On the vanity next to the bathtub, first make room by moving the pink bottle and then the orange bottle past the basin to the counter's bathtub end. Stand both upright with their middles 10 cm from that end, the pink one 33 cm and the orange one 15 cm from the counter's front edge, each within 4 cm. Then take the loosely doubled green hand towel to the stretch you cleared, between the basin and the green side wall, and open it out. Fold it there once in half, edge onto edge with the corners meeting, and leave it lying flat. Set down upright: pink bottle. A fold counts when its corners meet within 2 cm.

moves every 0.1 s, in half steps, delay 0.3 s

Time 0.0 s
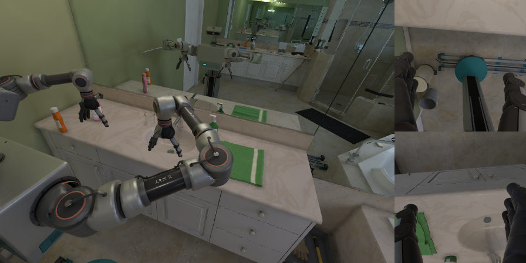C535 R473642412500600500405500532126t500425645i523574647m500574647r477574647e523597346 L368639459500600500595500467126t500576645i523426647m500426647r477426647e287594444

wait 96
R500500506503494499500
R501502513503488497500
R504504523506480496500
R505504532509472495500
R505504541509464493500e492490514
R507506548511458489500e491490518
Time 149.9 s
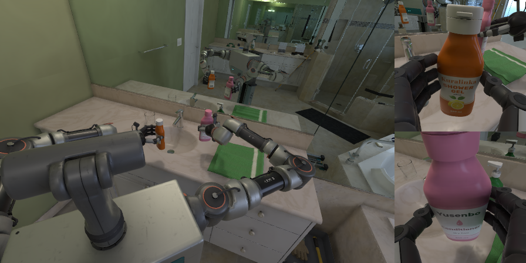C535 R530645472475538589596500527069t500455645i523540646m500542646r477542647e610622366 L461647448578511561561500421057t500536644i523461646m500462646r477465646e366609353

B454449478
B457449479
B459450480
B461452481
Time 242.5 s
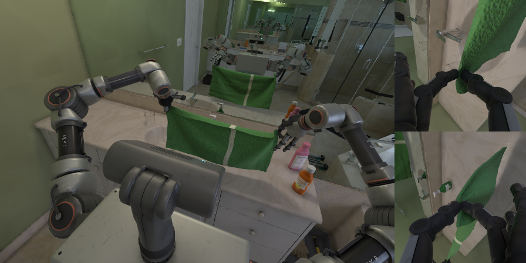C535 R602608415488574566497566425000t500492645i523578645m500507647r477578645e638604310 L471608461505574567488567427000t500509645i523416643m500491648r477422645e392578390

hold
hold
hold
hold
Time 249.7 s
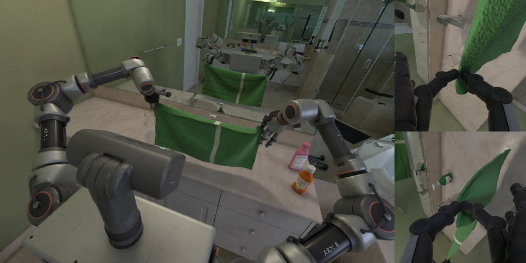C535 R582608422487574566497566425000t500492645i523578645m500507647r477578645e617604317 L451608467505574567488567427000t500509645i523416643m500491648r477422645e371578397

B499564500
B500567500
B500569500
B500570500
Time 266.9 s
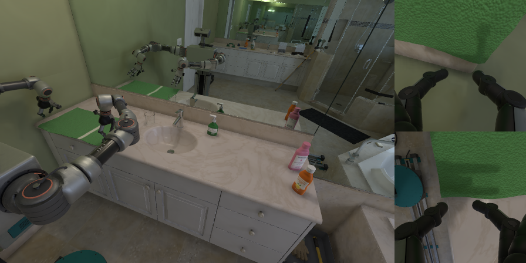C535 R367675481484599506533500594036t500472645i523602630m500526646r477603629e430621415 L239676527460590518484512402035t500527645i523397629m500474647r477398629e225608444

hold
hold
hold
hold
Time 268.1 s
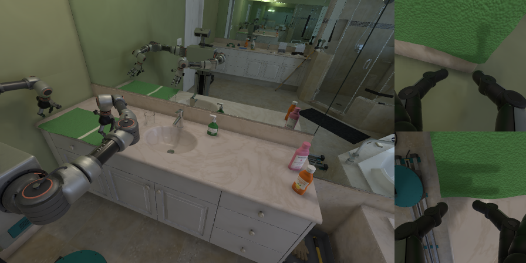C535 R367675481484599506533500594036t500472645i523602630m500526646r477603629e430621415 L239676527460590518484512402035t500527645i523397629m500474647r477398629e225608444

hold
hold
hold
hold
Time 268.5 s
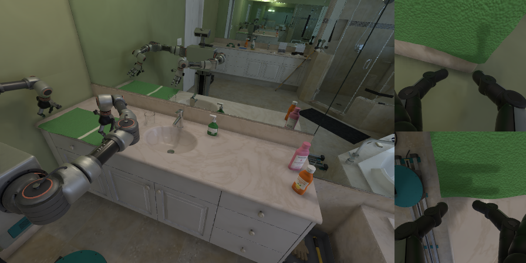C535 R367675481484599506533500594036t500472645i523602630m500526646r477603629e430621415 L239676527460590518484512402035t500527645i523397629m500474647r477398629e225608444

hold
hold
hold
hold
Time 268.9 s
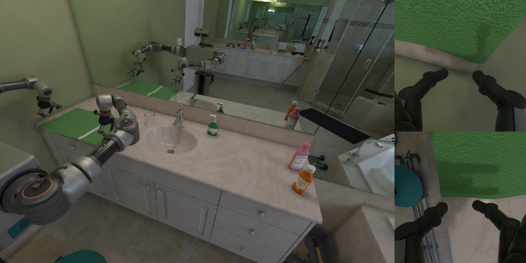C535 R367675481484599506533500594036t500472645i523602630m500526646r477603629e430621415 L239676527460590518484512402035t500527645i523397629m500474647r477398629e225608444

hold
hold
hold
hold
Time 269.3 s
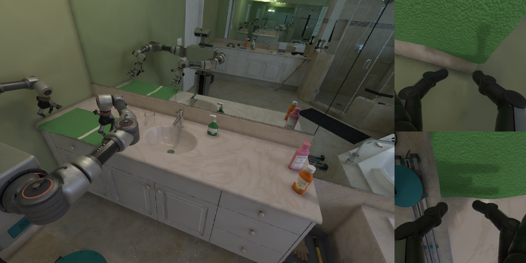C535 R367675481484599506533500594036t500472645i523602630m500526646r477603629e430621415 L239676527460590518484512402035t500527645i523397629m500474647r477398629e225608444

hold
hold
hold
hold
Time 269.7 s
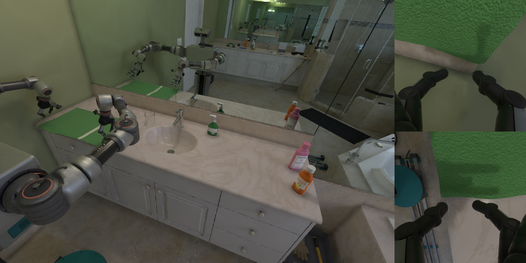C535 R367675481484599506533500594036t500472645i523602630m500526646r477603629e430621415 L239676527460590518484512402035t500527645i523397629m500474647r477398629e225608444

hold
hold
hold
hold
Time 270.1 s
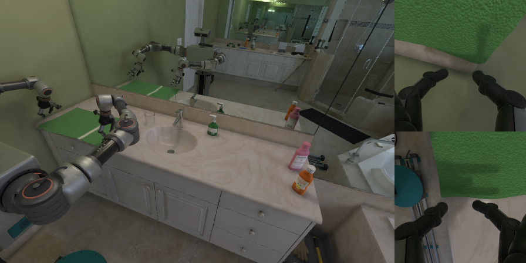C535 R367675481484599506533500594036t500472645i523602630m500526646r477603629e430621415 L239676527460590518484512402035t500527645i523397629m500474647r477398629e225608444

hold
hold
hold
hold
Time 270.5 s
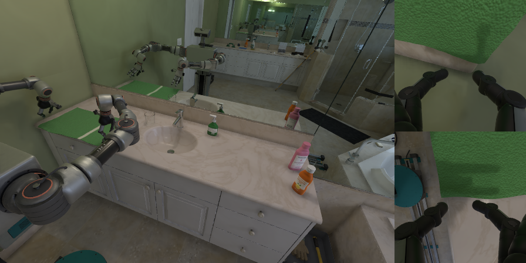C535 R367675481484599506533500594036t500472645i523602630m500526646r477603629e430621415 L239676527460590518484512402035t500527645i523397629m500474647r477398629e225608444

hold
hold
hold
hold
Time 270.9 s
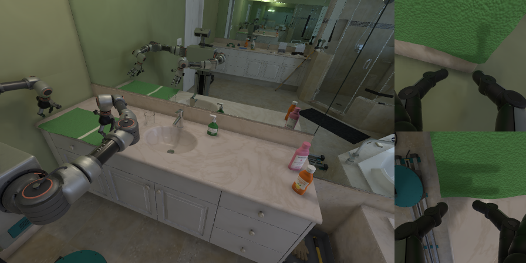C535 R367675481484599506533500594036t500472645i523602630m500526646r477603629e430621415 L239676527460590518484512402035t500527645i523397629m500474647r477398629e225608444

hold
hold
hold
hold
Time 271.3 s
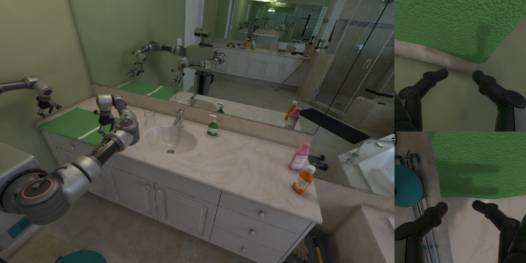C535 R367675481484599506533500594036t500472645i523602630m500526646r477603629e430621415 L239676527460590518484512402035t500527645i523397629m500474647r477398629e225608444

hold
hold
hold
hold
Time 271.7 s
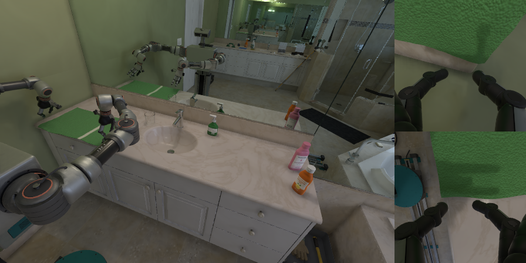C535 R367675481484599506533500594036t500472645i523602630m500526646r477603629e430621415 L239676527460590518484512402035t500527645i523397629m500474647r477398629e225608444

hold
hold
hold
hold
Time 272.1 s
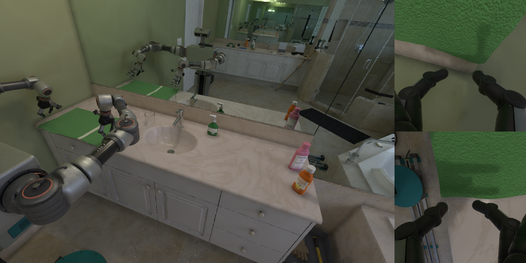C535 R367675481484599506533500594036t500472645i523602630m500526646r477603629e430621415 L239676527460590518484512402035t500527645i523397629m500474647r477398629e225608444

hold
hold
hold
hold
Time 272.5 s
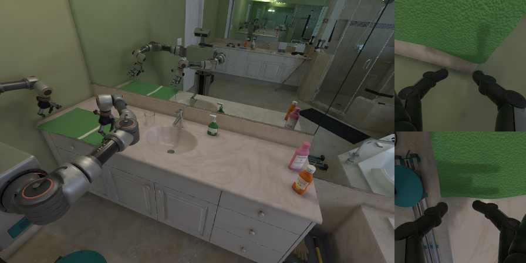C535 R367675481484599506533500594036t500472645i523602630m500526646r477603629e430621415 L239676527460590518484512402035t500527645i523397629m500474647r477398629e225608444

hold
hold
hold
hold
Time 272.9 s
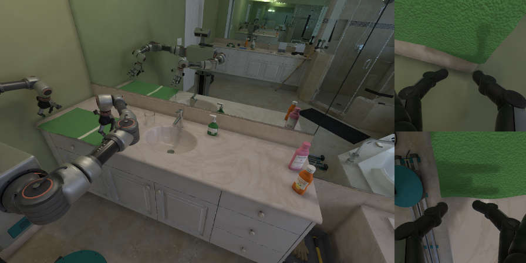C535 R367675481484599506533500594036t500472645i523602630m500526646r477603629e430621415 L239676527460590518484512402035t500527645i523397629m500474647r477398629e225608444

hold
hold
hold
hold
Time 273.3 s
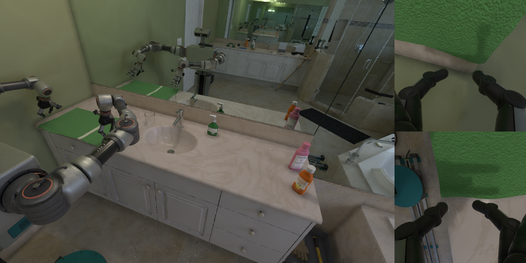C535 R367675481484599506533500594036t500472645i523602630m500526646r477603629e430621415 L239676527460590518484512402035t500527645i523397629m500474647r477398629e225608444

hold
hold
hold
hold
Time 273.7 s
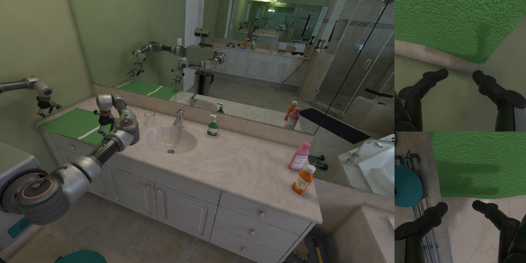C535 R367675481484599506533500594036t500472645i523602630m500526646r477603629e430621415 L239676527460590518484512402035t500527645i523397629m500474647r477398629e225608444

hold
hold
hold
hold
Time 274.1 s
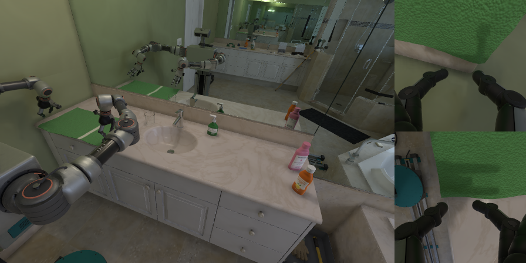C535 R367675481484599506533500594036t500472645i523602630m500526646r477603629e430621415 L239676527460590518484512402035t500527645i523397629m500474647r477398629e225608444

hold
hold
hold
hold
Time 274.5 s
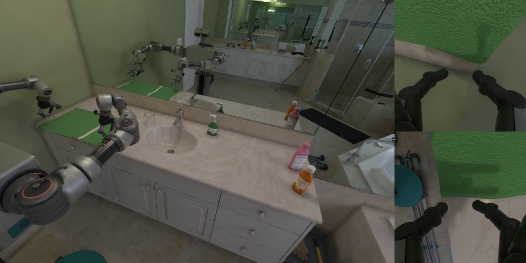C535 R367675481484599506533500594036t500472645i523602630m500526646r477603629e430621415 L239676527460590518484512402035t500527645i523397629m500474647r477398629e225608444

hold
hold
hold
hold
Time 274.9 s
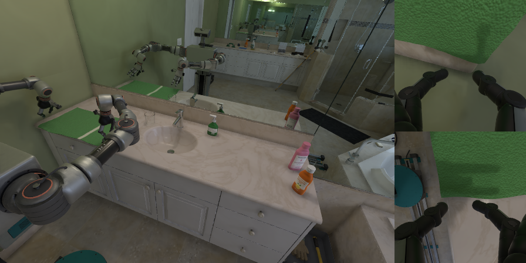C535 R367675481484599506533500594036t500472645i523602630m500526646r477603629e430621415 L239676527460590518484512402035t500527645i523397629m500474647r477398629e225608444

hold
hold
hold
hold
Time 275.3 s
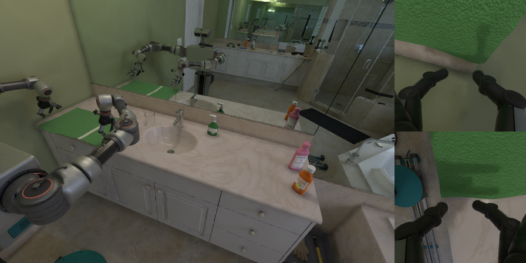C535 R367675481484599506533500594036t500472645i523602630m500526646r477603629e430621415 L239676527460590518484512402035t500527645i523397629m500474647r477398629e225608444

hold
hold
hold
hold
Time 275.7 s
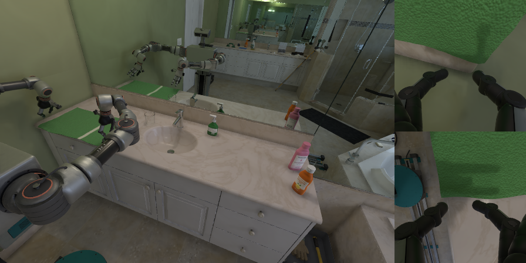C535 R367675481484599506533500594036t500472645i523602630m500526646r477603629e430621415 L239676527460590518484512402035t500527645i523397629m500474647r477398629e225608444

hold
hold
hold
hold
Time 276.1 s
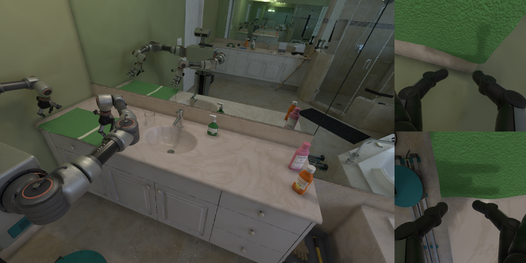C535 R367675481484599506533500594036t500472645i523602630m500526646r477603629e430621415 L239676527460590518484512402035t500527645i523397629m500474647r477398629e225608444

hold
hold
hold
hold
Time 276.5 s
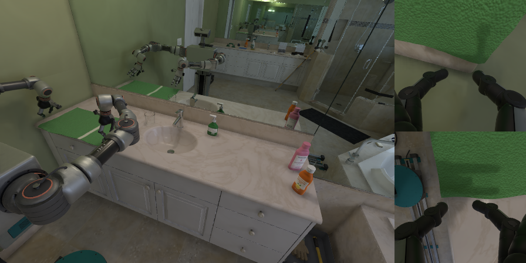C535 R367675481484599506533500594036t500472645i523602630m500526646r477603629e430621415 L239676527460590518484512402035t500527645i523397629m500474647r477398629e225608444

hold
hold
hold
hold
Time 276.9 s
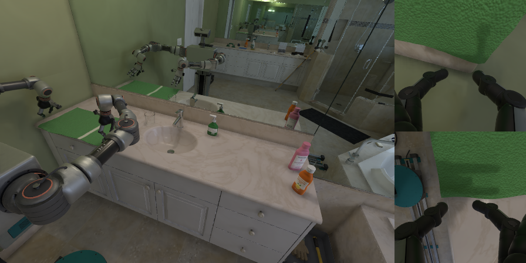C535 R367675481484599506533500594036t500472645i523602630m500526646r477603629e430621415 L239676527460590518484512402035t500527645i523397629m500474647r477398629e225608444

hold
hold
hold
hold
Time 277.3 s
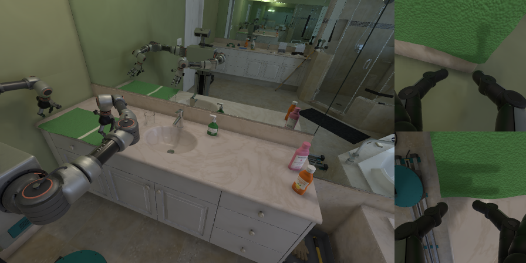C535 R367675481484599506533500594036t500472645i523602630m500526646r477603629e430621415 L239676527460590518484512402035t500527645i523397629m500474647r477398629e225608444

hold
R487518495 L489516489498500499500
R471538491 L475534477
R458554488 L463552468498500499500
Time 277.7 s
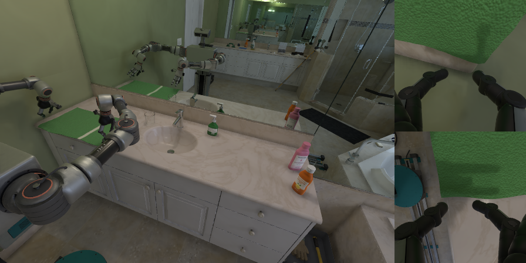C535 R367675481484599506533500594036t500472645i523602630m500526646r477603629e430621415 L239676527460590518484512402035t500527645i523397629m500474647r477398629e225608444

R452564485 L460560465497500497500
R468554489502500501500 L471550476
R487538495 L487536489
R499530497 L499528497
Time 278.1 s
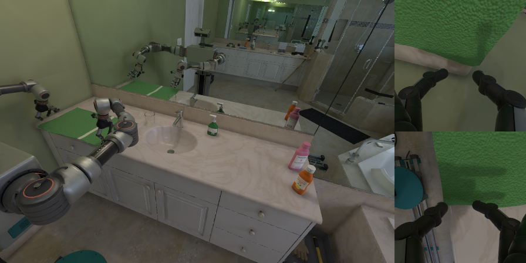C535 R362682479484599505533500594036t500472645i523602629m500526646r477603629e427625415 L234683523460590517484511402035t500527645i523397629m500474647r477398629e221610441

R501526498500500500500 L503524499
R499518502 L502518501
R500510504 L499512504
R503504508 L502504512
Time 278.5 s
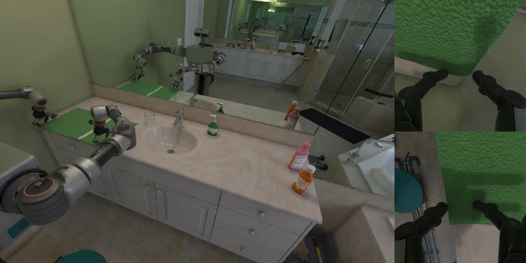C535 R357693478484598506533500594036t500472645i523602629m500526646r477603629e425631415 L230693519461591516484510402035t500527645i523397629m500474647r477398629e218614439

R505502510t500502500m500498500 L508500518
R507502516t500505499i500498502m500493499r500498502 L510500523
R506502517t500508498i500494505m500490497r500494505 L509500525
R504502512t500506499i500492506m500493499r500492506 L507502520
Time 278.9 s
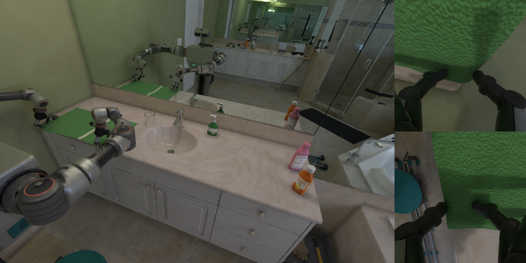C535 R357695479484598506533499594034t500472645i523602629m500524646r477603629e424632416 L230695520461591516484510402035t500527645i523397629m500475647r477398629e219615440

R503500510i500493506m500498501r500493506 L506504517500500500500
Ri500494505m500501502r500494505 Lt500497500
Rt500501501i500495503r500495503
R499502502t500500501i500501499m500502501r500501499 Lt500496499
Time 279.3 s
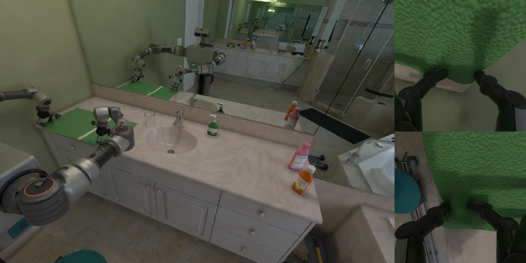C535 R359695482484598506533500594019t500478643i523596635m500515644r477596635e422632416 L232695525461591515484509402036t500529645i523397629m500475647r477398629e224616444

Ri500505496r500504497
Ri500508494r500508494 Lt500496499
Ri500508494r500508494
Ri500506495 Lt500496500
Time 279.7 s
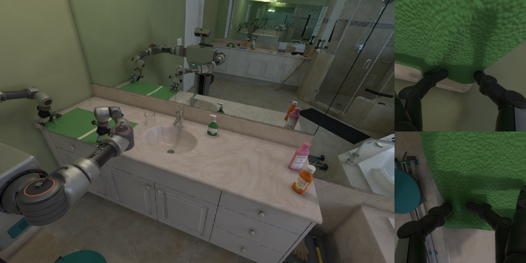C535 R359695482484598506533500594019t500479644i523590640m500516645r477590639e422632416 L232695526461591515484509402037t500529645i523397629m500475647r477398629e225616445

Ri500505496m500502501r500504497
Ri500504497
Rr500502498
Lt500496499
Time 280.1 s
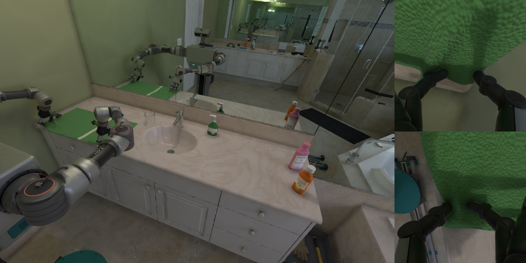C535 R359695482484598506533499594020t500479644i523597634m500517645r477598633e422632416 L232695526461591515484509402035t500528645i523397629m500475647r477398629e225616445

Ri500502498
hold
hold
Ri500503497
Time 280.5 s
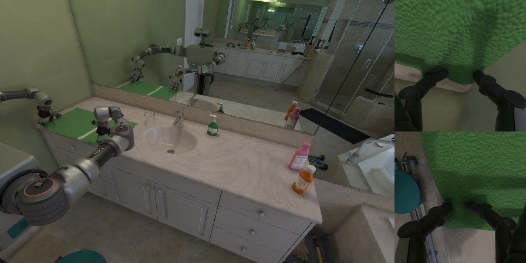C535 R359695482484598506533499594020t500479644i523599633m500517646r477598633e422632416 L233694526461591515484509402035t500527645i523397629m500475647r477398629e225616445

hold
Rr500504497
hold
hold
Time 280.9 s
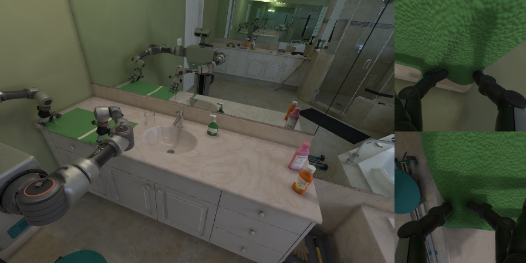C535 R359695482484598506533499594020t500479644i523598634m500517646r477598634e422632416 L232695525461591515484509402035t500527645i523397629m500475647r477398629e225616445

hold
hold
hold
hold
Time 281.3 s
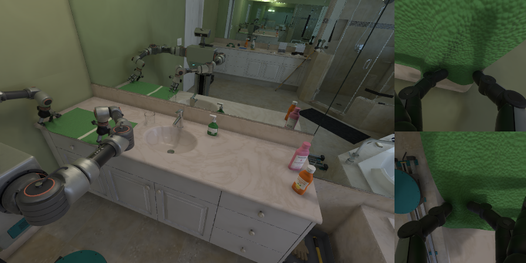C535 R359695482484598506533499594020t500479644i523597634m500517646r477601631e422632416 L232695525461591515484509402035t500527645i523397629m500475647r477398629e225616445

hold
hold
hold
hold
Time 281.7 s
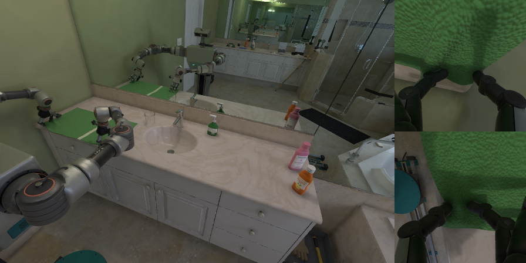C535 R359695482484598506533499594020t500479644i523597634m500517646r477601630e422632416 L232695525461591515484509402035t500527645i523397629m500475647r477398629e225616445

hold
hold
hold
hold
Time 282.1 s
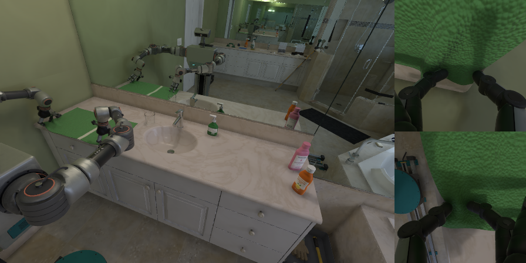C535 R359695482484598506533499594020t500479644i523597634m500517646r477601630e422632416 L232695525461591515484509402035t500527645i523397629m500475647r477398629e225616445

hold
hold
hold
hold
